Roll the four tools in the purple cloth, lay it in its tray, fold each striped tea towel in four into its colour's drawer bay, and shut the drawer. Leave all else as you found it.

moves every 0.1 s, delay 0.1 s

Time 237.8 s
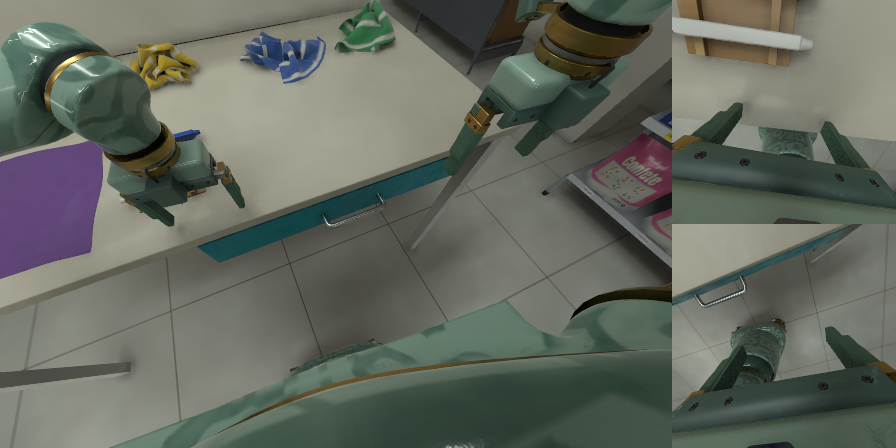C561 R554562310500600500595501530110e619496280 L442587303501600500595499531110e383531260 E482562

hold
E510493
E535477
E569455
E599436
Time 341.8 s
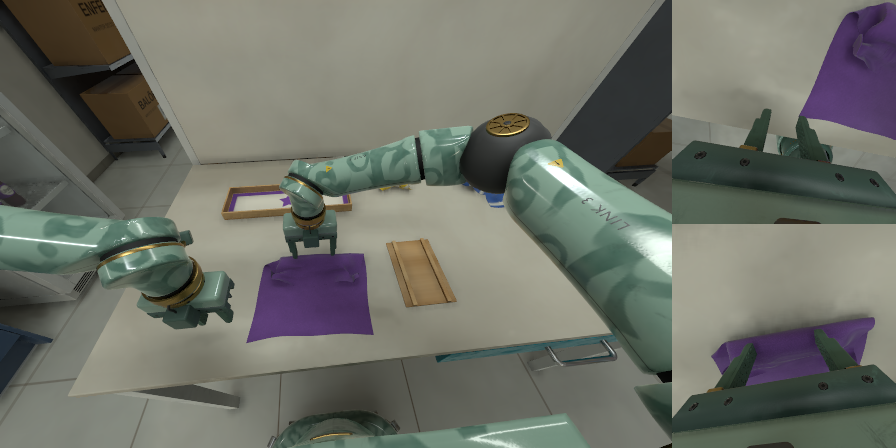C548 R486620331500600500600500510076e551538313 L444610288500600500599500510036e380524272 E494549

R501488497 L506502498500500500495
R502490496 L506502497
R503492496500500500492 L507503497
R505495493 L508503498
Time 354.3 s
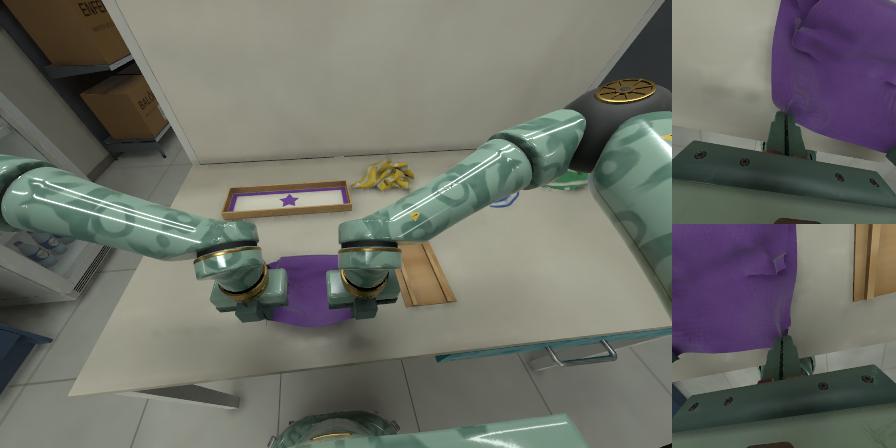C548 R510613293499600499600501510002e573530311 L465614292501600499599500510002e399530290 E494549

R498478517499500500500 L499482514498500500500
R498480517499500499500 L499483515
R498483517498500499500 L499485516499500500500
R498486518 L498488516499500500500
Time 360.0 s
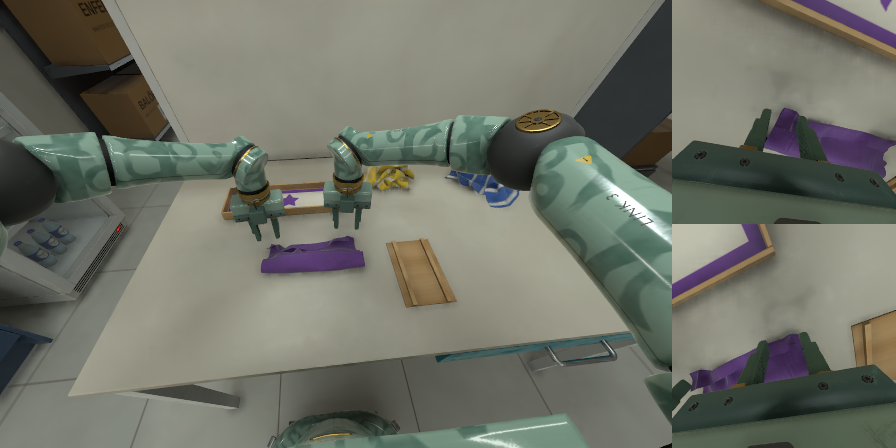C548 R507617351500600493599499490044e560537313 L454617343501600493598501522036e410535295 E494549

R498495497501510499500 L488486495502496501500
R496495496501512499504 L486485492502495500504
R495495495502513500500 L483486490501495500500
R494496494502514500504 L481485489501494500500
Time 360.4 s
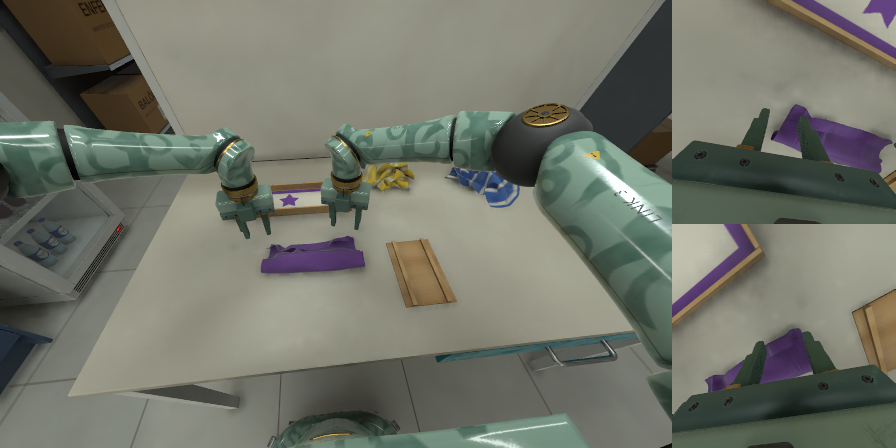C548 R505615350501600495597498475052e560536313 L449612340501600496596501528040e405531293 E494549

R493496492501516500500 L480484487501494501500
R492497491501516499504 L479484485501494501505
R491497491501517499500 L478485485501494500500
R490497491501517500504 L478486485500494500500
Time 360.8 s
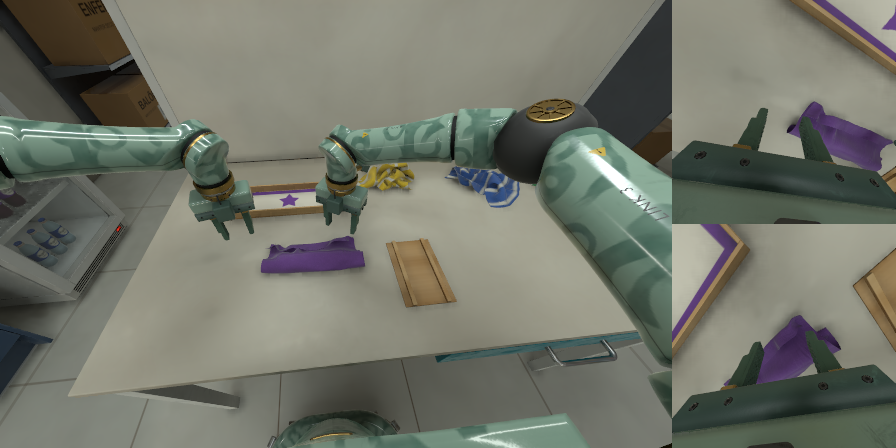C548 R502614347500600497589498454060e560535313 L440605335500600498593501536045e396526287 E494549

R490497491501518500500 L478486485500494500500
R490497491501518500503 L478485485500495501503
R489496490501518500500 L478486486500495501500
R489496489500518500503 L479487487500495500500
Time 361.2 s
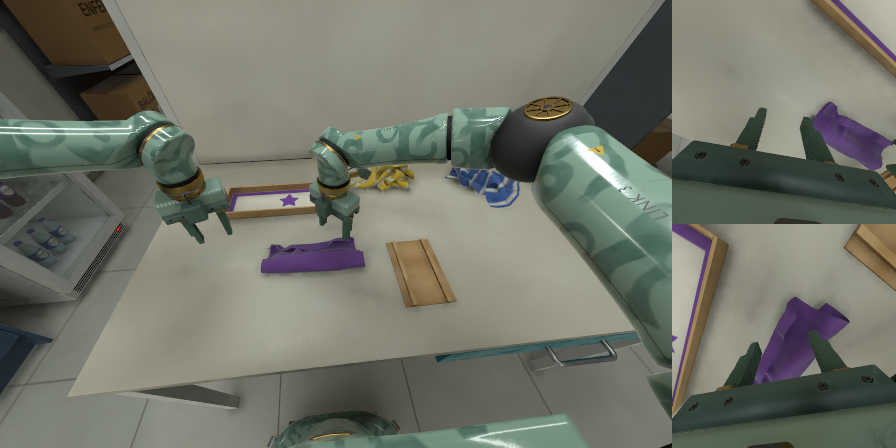C548 R497613343500600498571499429067e558534313 L430599328500600499590501544048e385522277 E494549

R490497489500518500500 L482488488501495500500
R490498489501518499503 L484489488500496501500
R490498489501517499500 L487491490500497501500
R490498490500516500503 L489493492500498500505
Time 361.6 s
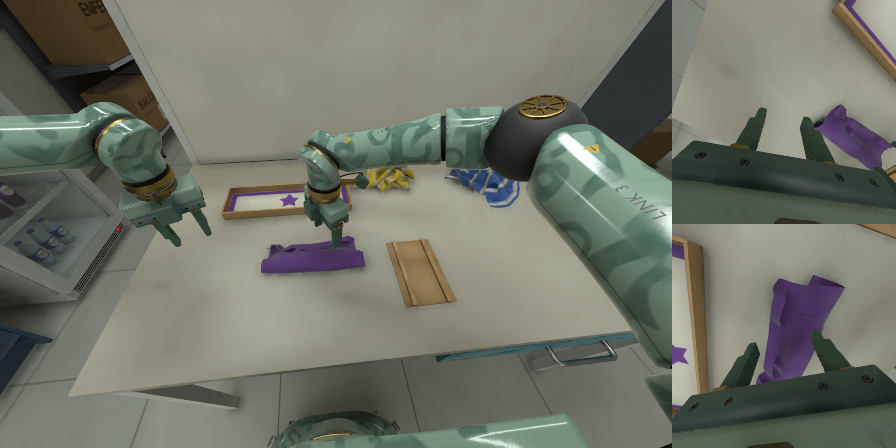C548 R493612339500600499552499415073e557534313 L423595324500600499587500549048e380520271 E494549

R491498491500516501500 L492495494500498500500
R491498491501515500500 L495496496500499500497
R491498491501514500500
R491498492500513500503 L499499499
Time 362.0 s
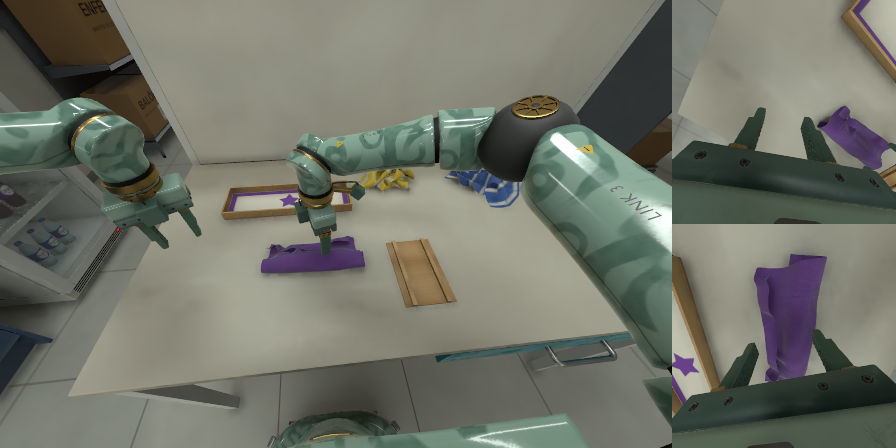C548 R489611334500600500529500404076e554534313 L420593322500600500586500551050e377520267 E494549

R493499493500511500500
R494499493500510500500
R495499494500508500500
R496499495500506500500
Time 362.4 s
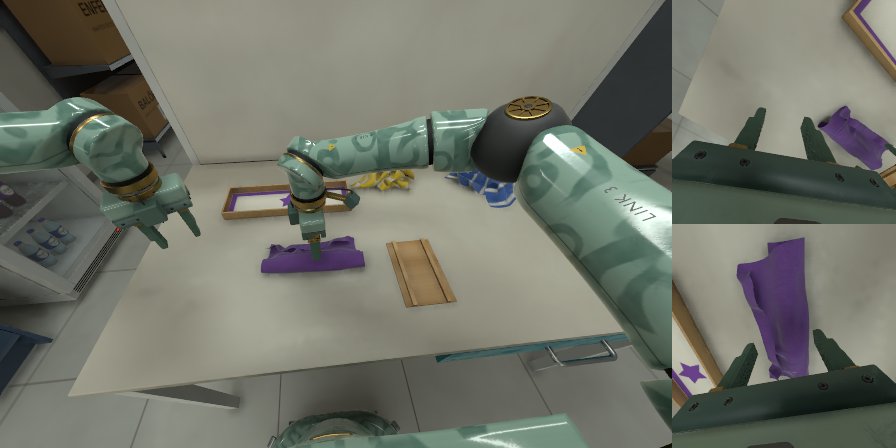C548 R486611332500600500515500401079e552534313 L420593322500600500586500551050e377520266 E494549

R498499497500504500500
R499499498500503500504
hold
R500499499500500500497
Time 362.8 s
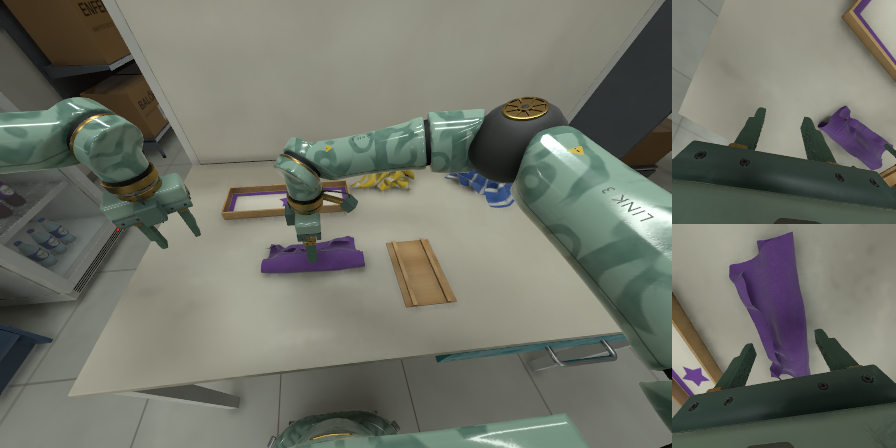C548 R485611331500600500509500400083e552534312 L420593322500600500586500551050e377520267 E494549

hold
hold
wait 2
R500503498501500500495
R500506496501500500487
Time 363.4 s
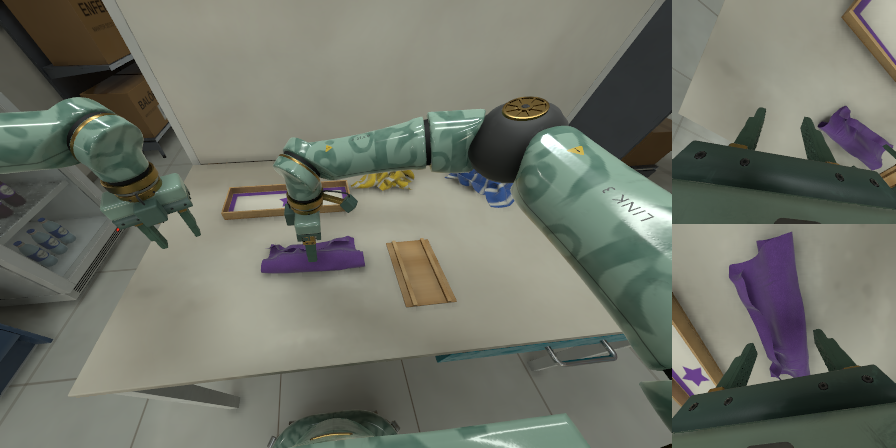C548 R485611331500600500510500400080e552534313 L420593322500600500586500551050e377520267 E494549

R499508494
R499510494500500501493
R500511494
R501512494500500500496
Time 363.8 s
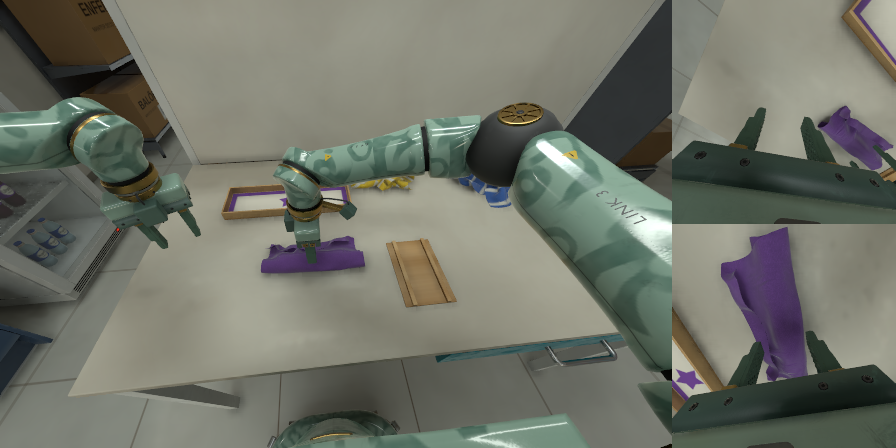C548 R485615329499600501510501400060e552537313 L420593322500600500586500551050e377520267 E494549

R500511495
R499511497
R500509499
R501508500500500500505
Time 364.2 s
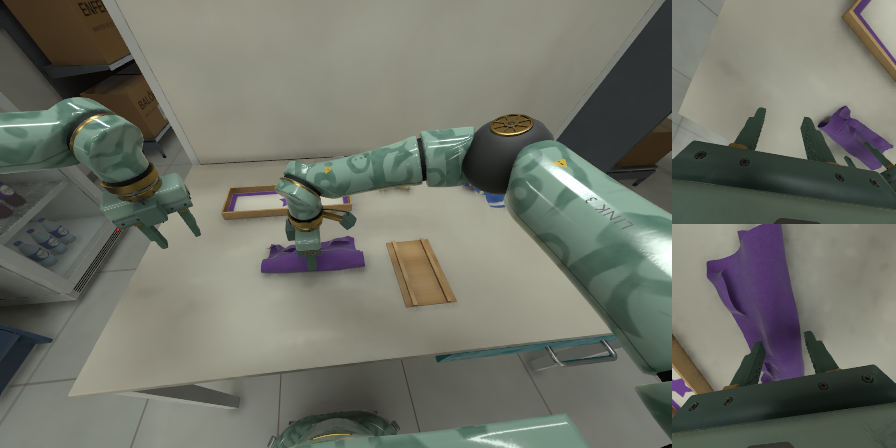C548 R485620327500600500510500400056e551540313 L420593322500600500586500551050e377520267 E494549

R500507501
R500506501501500500508
R500505502
R500504502500500500505
